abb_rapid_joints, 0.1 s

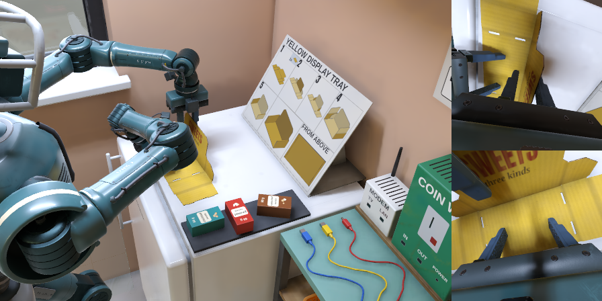R joints 94 -12 -109 82 -117 83 -67, 470 116 17, 56 -13 -82, -22 -97 0, 80. L joints 95 26 -94 74 -85 90 -52, 547 138 81, -2 1 -100, 98 -17 -2, 31. Torso joints 344. Base. Camera -17 -833 893, 46 63 -63, 81 -58 1
T_ROB_R: MoveAbsJ [93.5,-12.5,-108.6,81.9,-117.3,83.4,-66.7], vmax, fine, tool0;
T_ROB_R: g_MoveTo 79.7;
T_ROB_L: MoveAbsJ [94.7,25.9,-94.0,74.1,-84.7,90.3,-51.9], vmax, fine, tool0;
T_ROB_L: g_MoveTo 30.5;
Set_torso [343.6];
Set_base [0.0,0.0,0.0];

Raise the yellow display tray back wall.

T_ROB_R: MoveAbsJ [93.1,-12.4,-109.0,81.5,-117.6,82.8,-66.8], vmax, fine, tool0;
T_ROB_R: g_MoveTo 80.0;
T_ROB_L: MoveAbsJ [94.9,26.8,-94.1,75.1,-85.1,90.0,-51.5], vmax, fine, tool0;
T_ROB_L: g_MoveTo 0.0;
